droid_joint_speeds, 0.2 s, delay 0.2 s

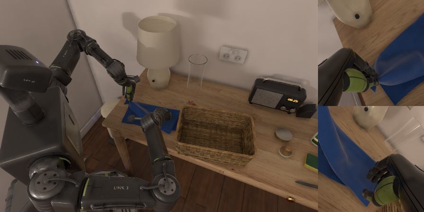R joints 77 22 -91 105 -137 51 -140, 478 75 66, 19 8 -98, 58 80 18, 21, tips 15 29 125, 21 65 126, 4 65 125, -12 66 122, -27 68 109. L joints 113 62 -112 133 78 -90 115, 366 250 127, -20 -20 -96, -68 -68 29, 0, tips 15 -39 126, 22 -52 126, 3 -49 125, -12 -47 121, -28 -49 109. Torso joints 330. Camera 263 -506 863, 23 64 -73, 93 -36 -3

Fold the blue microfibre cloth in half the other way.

[-0.01, 0.01, -0.02, -0.09, 0.02, -0.06, -0.06, 0.77, 0.000, 0.000, 0.000, 0.000, 0.000, 0.000, 0.000, 0.000, 0.000, 0.000, 0.000, 0.000, 0.000, 0.000, 0.000, 0.00, 0.00, 0.00, 0.00, 0.00, 0.00, 0.00, 1.00, 0.000, 0.000, 0.000, 0.000, 0.000, 0.000, 0.000, 0.000, 0.000, 0.000, 0.000, 0.000, 0.000, 0.000, 0.000, 0.000]
